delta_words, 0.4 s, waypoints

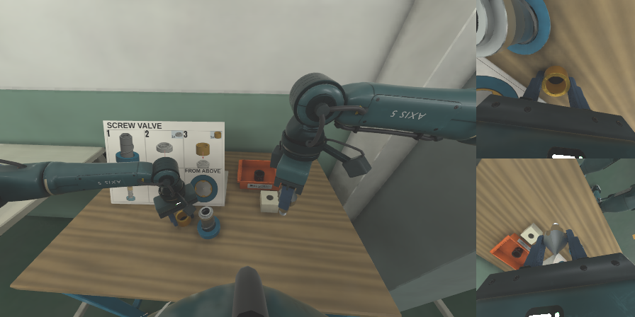R 108 280 227, 1 100 0, -47 0 -88, 40. L -183 482 297, 0 100 0, -85 0 -53, 44. Base. Camera 497, 0 61 79, 100 0 0

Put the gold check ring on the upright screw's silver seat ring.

R up 1 close 11 L right 15 up 130 near 12 cw 26 close 11 B500500500
